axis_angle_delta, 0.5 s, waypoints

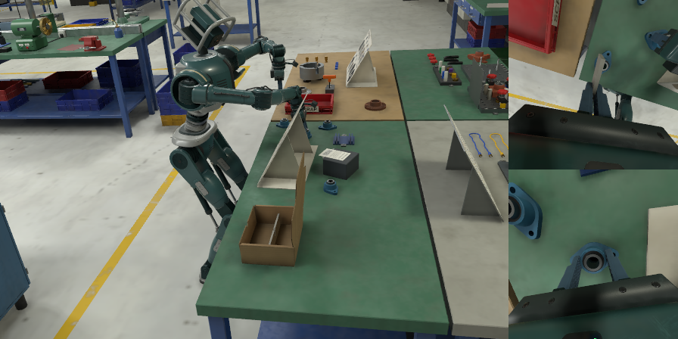R 460 138 29, 24 4 -97, 19 -98 1, 45. L 296 284 182, 0 0 -100, 25 -97 0, 5. Base. Camera 1015 -2013 986, -33 83 -46, 94 33 -8

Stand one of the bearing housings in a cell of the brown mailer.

right position: -0.4 0.0 4.0; rotation: -0.99 -0.05 -0.11 0.8; gripper: 3.5
left position: 0.0 0.0 0.0; gripper: 0.0
base: 0.0 0.0 0.0
